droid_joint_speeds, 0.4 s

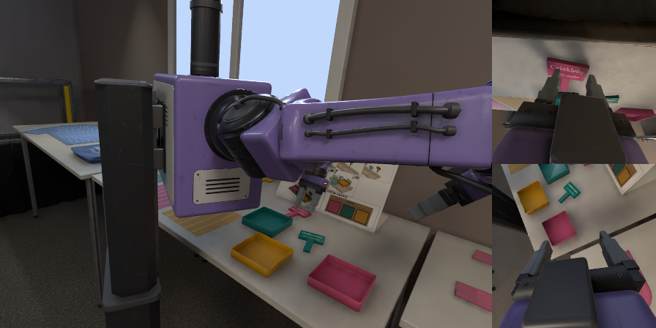R joints 129 70 45 98 -12 -89 -60, 470 -279 246, -11 63 -77, 99 17 0, 94. L joints 96 27 51 75 -32 -82 73, 506 171 35, -33 -10 -94, 29 -96 0, 52. Torso joints 782. Base. Camera -112 -601 473, 40 87 -29, 92 -40 8

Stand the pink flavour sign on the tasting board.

[0.00, 0.00, 0.00, 0.00, 0.00, 0.00, 0.00, 0.00, 0.05, 0.08, -0.04, 0.13, -0.05, 0.04, -0.01, 0.00, 0.000, 0.000, 0.000, 0.000]
